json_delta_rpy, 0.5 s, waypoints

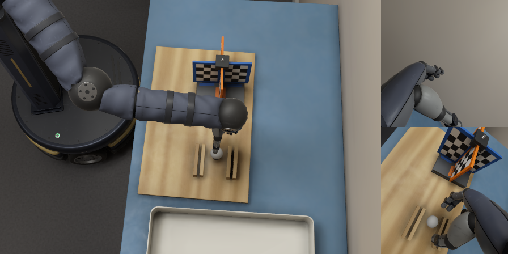R 488 -536 111, -19 -35 -92, 31 86 -40, 58, tips 15 11 125, 23 84 125, 6 84 125, -10 40 67, -21 39 60. L 553 89 355, 46 -88 11, -89 -46 3, 96, tips 15 12 123, 21 -106 124, 4 -106 125, -13 -107 122, -28 -104 102. Camera 369 -984 1375, 4 36 -93, 99 -15 -2

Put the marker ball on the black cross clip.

{"right": {"position": {"x": -3.0, "y": -13.4, "z": -19.5}, "rotation": {"roll": -2.6, "pitch": -2.1, "yaw": 12.7}, "thumb": {"thumb_x": 0.1, "thumb_y": -0.3, "thumb_z": 0.0}, "index": {"index_x": 0.0, "index_y": 0.2, "index_z": 0.0}, "middle": {"middle_x": 0.0, "middle_y": -0.1, "middle_z": 0.7}, "ring": {"ring_x": 0.0, "ring_y": 0.0, "ring_z": 0.1}, "little": {"little_x": 0.2, "little_y": 0.0, "little_z": 0.1}}, "left": {"position": {"x": -0.2, "y": 0.2, "z": 0.1}}}
